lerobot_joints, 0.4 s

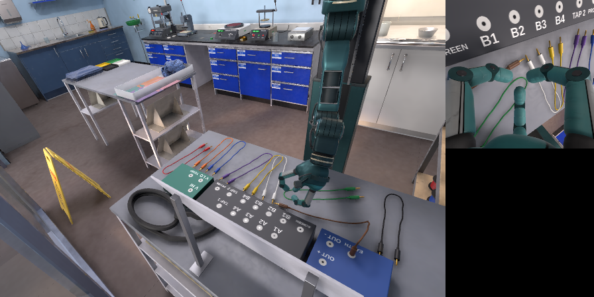R joints -16 23 102 -5 -90 138, 550 46 910, 15 -47 -87, -71 -67 24, 23, tips 0 -20 136, 17 10 136, -17 10 136. Torso joints 676. Base. Camera 1043 224 1503, -59 -54 -60, -59 79 -12
{"j1.pos": -15.7, "j2.pos": 22.6, "j3.pos": 101.7, "j4.pos": -5.3, "j5.pos": -89.6, "j6.pos": 138.1, "grip.pos": 16, "thumb_x.pos": 0.0, "thumb_y.pos": -20.4, "thumb_z.pos": 136.3, "index_x.pos": 17.1, "index_y.pos": 9.9, "index_z.pos": 136.0, "middle_x.pos": -17.4, "middle_y.pos": 10.0, "middle_z.pos": 136.1, "t1.pos": 676.0, "forward.pos": 0.0, "left.pos": 0.0, "turn_left.pos": 0.0}

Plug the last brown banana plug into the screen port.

{"j1.pos": -15.5, "j2.pos": 17.9, "j3.pos": 96.8, "j4.pos": -10.1, "j5.pos": -79.5, "j6.pos": 134.2, "grip.pos": 16, "thumb_x.pos": 0.0, "thumb_y.pos": -20.3, "thumb_z.pos": 136.3, "index_x.pos": 17.2, "index_y.pos": 9.8, "index_z.pos": 135.9, "middle_x.pos": -17.5, "middle_y.pos": 10.0, "middle_z.pos": 136.1, "t1.pos": 676.1, "forward.pos": -0.1, "left.pos": 0.0, "turn_left.pos": 0.0}
